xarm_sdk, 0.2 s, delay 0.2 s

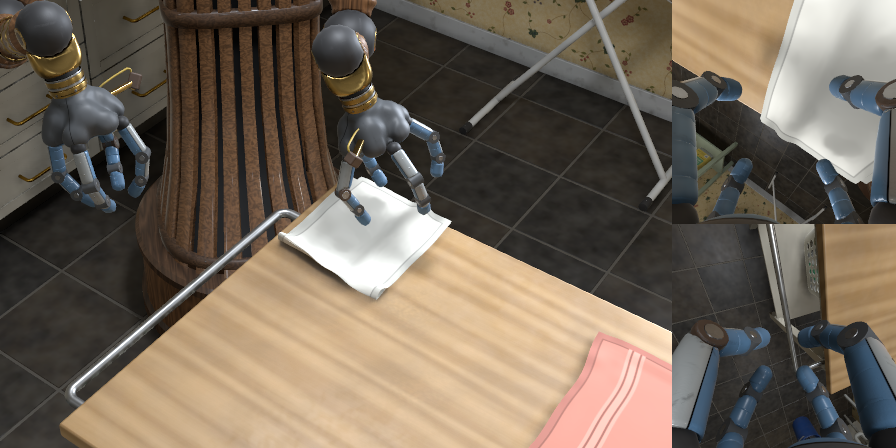R 763 -288 1015, 24 25 -94, 96 -20 19, 50, tips 0 -35 179, 35 0 179, 0 35 179, -35 0 179. L 741 191 943, 20 38 -90, 38 -88 -28, 131, tips 0 78 179, 73 0 179, 0 -73 179, -75 0 179. Camera 2173 -188 2167, -74 14 -66, 16 99 2
right.set_servo_cartesian([762.8, -288.5, 1014.5, 168.4, -16.7, 81.6])
right.set_gripper_position(218)
right.move_thumb(0.0, -35.0, 179.1)
right.move_index(34.6, 0.0, 178.9)
right.move_middle(0.0, 34.6, 178.9)
right.move_ring(-34.6, 0.0, 178.9)
left.set_servo_cartesian([740.6, 191.3, 943.1, -162.5, -18.6, 17.6])
left.set_gripper_position(572)
left.move_thumb(0.0, 77.7, 178.9)
left.move_index(73.2, 0.0, 178.7)
left.move_middle(0.0, -73.3, 178.7)
left.move_ring(-75.2, -0.3, 178.9)

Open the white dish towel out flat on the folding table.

right.set_servo_cartesian([762.5, -285.6, 1012.5, 171.1, -26.6, 68.6])
right.move_index(34.7, 0.0, 178.8)
right.move_middle(0.0, 34.7, 178.8)
right.move_ring(-34.7, 0.0, 178.8)
left.set_servo_cartesian([713.6, 197.2, 959.6, -172.5, -22.4, 15.7])
left.set_gripper_position(442)
left.move_thumb(0.0, 64.6, 178.9)
left.move_index(54.0, 0.0, 178.7)
left.move_middle(0.0, -54.0, 178.7)
left.move_ring(-55.9, -0.3, 178.9)
